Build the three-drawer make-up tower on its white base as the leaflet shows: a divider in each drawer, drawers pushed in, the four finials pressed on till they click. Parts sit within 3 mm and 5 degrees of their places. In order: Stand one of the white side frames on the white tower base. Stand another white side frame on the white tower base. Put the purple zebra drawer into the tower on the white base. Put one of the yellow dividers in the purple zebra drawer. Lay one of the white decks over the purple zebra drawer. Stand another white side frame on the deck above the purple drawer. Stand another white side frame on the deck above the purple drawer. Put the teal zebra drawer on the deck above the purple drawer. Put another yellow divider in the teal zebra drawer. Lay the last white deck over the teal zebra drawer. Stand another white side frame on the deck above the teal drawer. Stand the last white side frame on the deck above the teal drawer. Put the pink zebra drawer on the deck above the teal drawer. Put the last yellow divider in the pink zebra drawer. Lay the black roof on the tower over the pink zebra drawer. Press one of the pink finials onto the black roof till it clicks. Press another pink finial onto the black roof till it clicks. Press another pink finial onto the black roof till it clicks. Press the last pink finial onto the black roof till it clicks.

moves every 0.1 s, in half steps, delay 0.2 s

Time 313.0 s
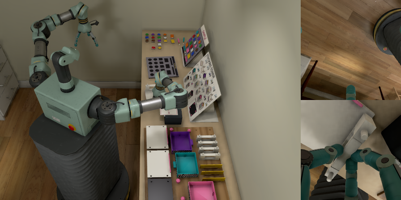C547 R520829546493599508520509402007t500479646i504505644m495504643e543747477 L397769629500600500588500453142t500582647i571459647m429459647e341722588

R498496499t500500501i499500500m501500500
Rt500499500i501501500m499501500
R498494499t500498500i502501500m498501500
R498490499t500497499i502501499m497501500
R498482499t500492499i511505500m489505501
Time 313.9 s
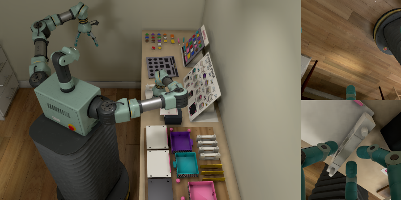C547 R520826546493599508520509402032t500468646i517512645m483511645e543746477 L397769629500600500588500453142t500582647i571459647m429459647e341722588

R511434472t500504500
R513452466
R511474472i501500500
hold
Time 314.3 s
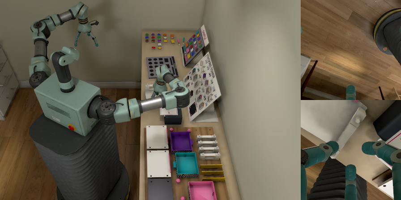C547 R522815542494599508520509402039t500472647i523514646m476513646e544740472 L397769629500600500588500453142t500582647i571459647m429459647e341722588

hold
hold
hold
hold
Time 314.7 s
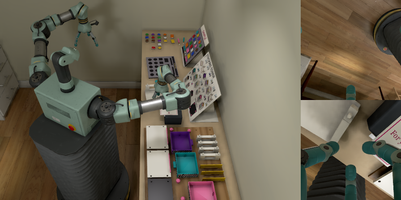C547 R523813540493599508520509402039t500472647i524514647m476514646e545739469 L397769629500600500588500453142t500582647i571459647m429459647e341722588

hold
R507498476498514499500t500492500i508504500m492505500
R517498454498530499500t500483500i515509500m485509500
R528500426497550501500t500476500i521512500m479512500
R535502407497562501500i517510500m483510500
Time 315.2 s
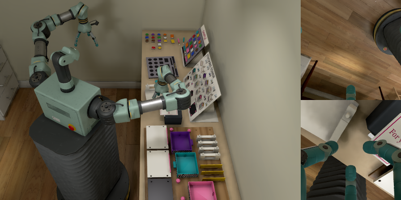C547 R523813538494600507516508402047t500468647i527515647m473515646e545739468 L397769629500600500588500453142t500582647i571459647m429459647e341722588

R540502394495572501500
R542502390495576501500t500496500
R543502389495578501500
R543504389493578500500
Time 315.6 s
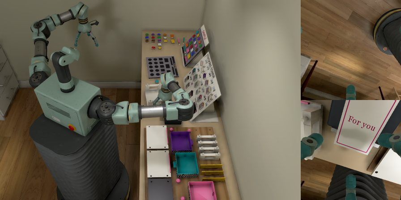C547 R530813522496600507478506403089t500447647i546526647m455526647e547741453 L397769629500600500588500453142t500582647i571459647m429459647e341722588

R543502389493576500500
R542502390493576500500
R542502390496576500500
R543502389496578500500
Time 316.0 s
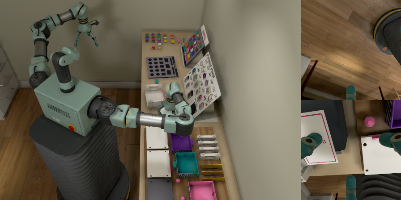C547 R538814503498600505436503424091t500446647i546527647m454527646e545744433 L397769629500600500588500453142t500582647i571459647m429459647e341722588

R543502389495578501500
R542504390493576500500e461522420
R538510406493570500500e464522433
R530520423496560500500
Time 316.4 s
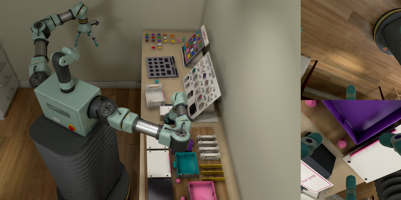C547 R546815483499600503408501462091t500446647i546527647m454527646e539747414 L397769629500600500588500453142t500582647i571459647m429459647e341722588

R520532449497540501500
R509540468
R502530485
hold
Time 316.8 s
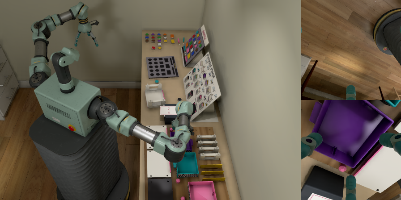C547 R552820471499600500400499494091t500446647i546527647m454527646e534751403 L397769629500600500588500453142t500582647i571459647m429459647e341722588

hold
hold
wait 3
R496496500
hold
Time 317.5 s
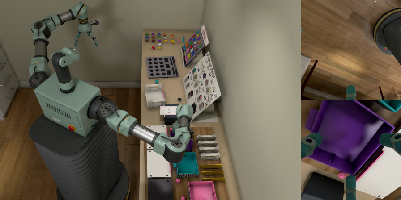C547 R552823469499600500400499495091t500446647i546527647m454527646e533751402 L397769629500600500588500453142t500582647i571459647m429459647e341722588

hold
R497496501
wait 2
R496516500499502497500
R492532498
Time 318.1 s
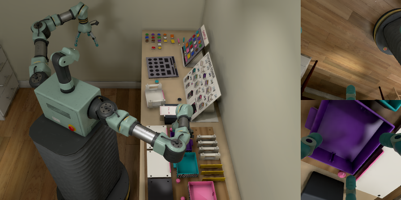C547 R552823470499600500400499495091t500446647i546527647m454527646e533751402 L397769629500600500588500453142t500582647i571459647m429459647e341722588

R492542498
R494536499
R496532500
R497528498
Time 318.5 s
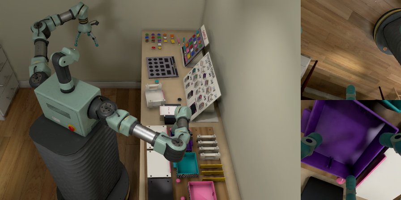C547 R551828470500600499400500496091t500446647i546527647m454527646e534751403 L397769629500600500588500453142t500582647i571459647m429459647e341722588

R498518499
hold
hold
hold
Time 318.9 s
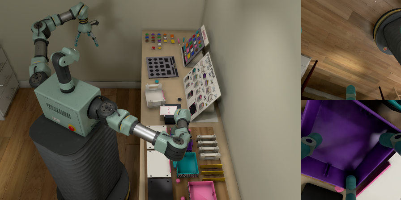C547 R551833470500600500400500496091t500446647i546527647m454527646e535751405 L397769629500600500588500453142t500582647i571459647m429459647e341722588

Rt500496500i504502500m496502500
R498498499t500487500i511506500m489506500
Rt500487500i512507500m488507500
R498496499
Rt500495499i507504499m493504499
R498492499t500494499i508504499m492504499
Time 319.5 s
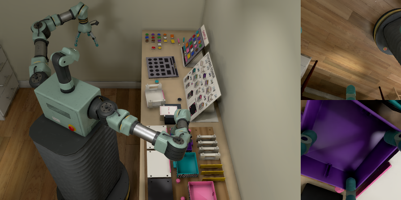C547 R551833470500600500400500496108t500437647i553531647m448531647e535751405 L397769629500600500588500453142t500582647i571459647m429459647e341722588

R498486499t500493499i509504499m491505499
R498476499i510505498m489506498
R497460498500502500500t500491498i511506497m488506498
R498442499i512506497m487507497
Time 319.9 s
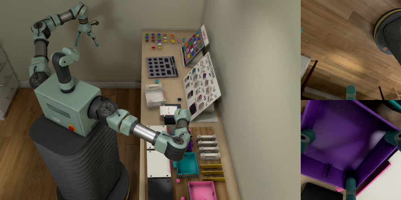C547 R551832470500600500400500496108t500436647i553531648m447531648e535751405 L397769629500600500588500453142t500582647i571459647m429459647e341722588

R497420501t500490498i513507497m486508497
R496404502t500489497i514508496m486508496e495500493
R494406510t500487497i515508495m485509495e502500504
R490420522t500486497i516509495m484510495
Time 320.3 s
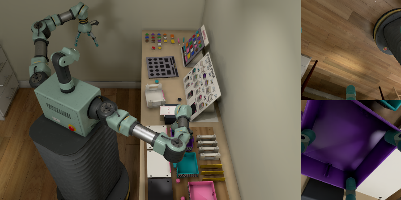C547 R551822470500600500400500497109t500436647i553531648m446531648e533751402 L397769629500600500588500453142t500582647i571459647m429459647e341722588

R485446535t500485497i517509495m482510495
R483468541t500483497i519510495m481511495
R486486529i520511494m480512494
R492494514t500483496i521512493m479513493
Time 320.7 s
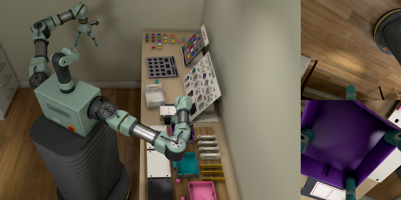C547 R549809474500600500400500497109t500436647i553530648m447530648e534750404 L397769629500600500588500453142t500582647i571459647m429459647e341722588

Rt500483496i521513493m478514492
Rt500482496i522514493m477514492
Rt500482495i523514492m476515491
R498496499t500481495i524515491
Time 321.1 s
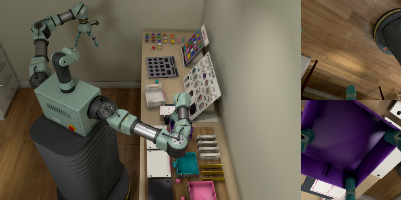C547 R548809477500600500400500497109t500436647i554530648m447530648e536749407 L397769629500600500588500453142t500582647i571459647m429459647e341722588

Ri525515491m474516490
Rt500480494i526516490m473517489
Rt500479494i527516490
Ri528517489m472518488
Rt500478494i529517489m471518488
Rt500477494i530517488m470518487
Ri531518487m469519486
Ri532518487m468519486
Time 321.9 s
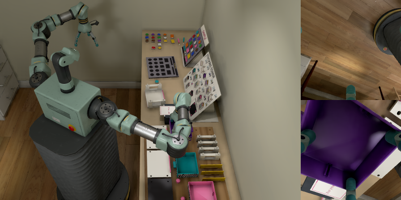C547 R548809477500600500400500497109t500437647i554532648m446531648e536749407 L397769629500600500588500453142t500582647i571459647m429459647e341722588

R493496508500490500500t500476493i533518486m467519485
R487496523500474500500t500475493m466520485
R480494544500454500500i534519485m465520484
R473494559500440500500t500474492i535519484m464520483
R470494568500428500500
R466494571500422500500t500473492i536520483m463521482
